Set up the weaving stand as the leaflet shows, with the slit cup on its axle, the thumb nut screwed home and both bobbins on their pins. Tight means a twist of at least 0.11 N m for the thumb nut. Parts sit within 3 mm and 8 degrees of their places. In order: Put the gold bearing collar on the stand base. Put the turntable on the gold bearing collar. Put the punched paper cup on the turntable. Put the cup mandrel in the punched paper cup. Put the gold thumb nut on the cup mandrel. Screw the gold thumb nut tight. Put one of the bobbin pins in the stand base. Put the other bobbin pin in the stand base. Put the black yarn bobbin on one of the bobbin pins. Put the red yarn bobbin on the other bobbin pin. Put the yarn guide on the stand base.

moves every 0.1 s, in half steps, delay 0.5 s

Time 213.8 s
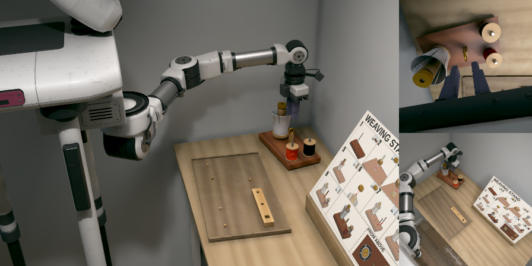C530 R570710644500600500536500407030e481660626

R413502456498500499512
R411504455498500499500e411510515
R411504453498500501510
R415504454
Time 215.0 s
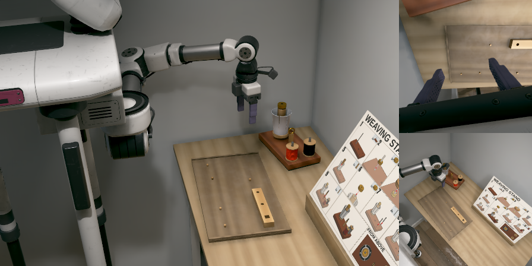C530 R529699622500600501536501407080e441655633

R499476496500500500510
R498454491
R499436489500500500520e500456492
R498422485
R498416485500500500513
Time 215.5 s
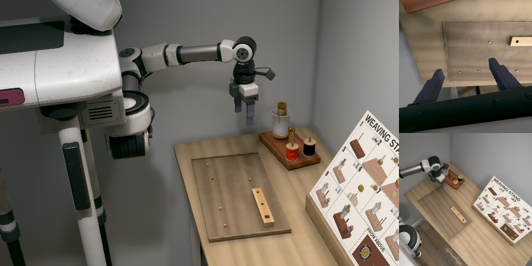C530 R527699621500600500537501407080e439655632

R498420485
R497426487498500499503e506458487
R496446491
R497464495500500500500
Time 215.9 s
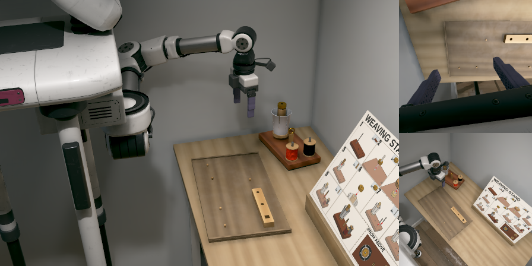C530 R527688619500600501537501407100e439650631

R499484498
hold
hold
hold
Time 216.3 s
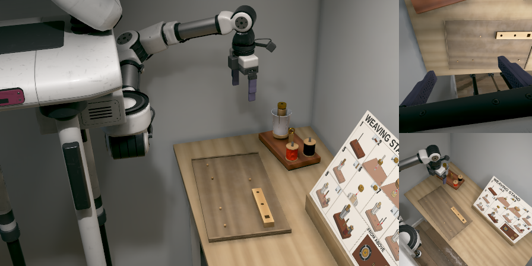C530 R526672616500600500536500407110e440640629

hold
hold
hold
hold
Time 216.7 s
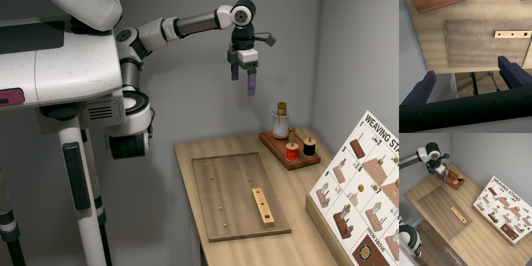C530 R526669616500600500536500407110e441638628

hold
hold
hold
hold
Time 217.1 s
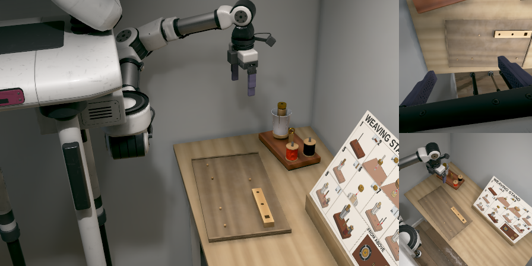C530 R526669616500600500536500407110e441638628

hold
hold
hold
hold
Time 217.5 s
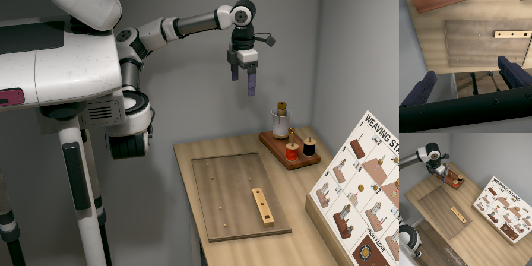C530 R526669616500600500536500407110e441638628

done
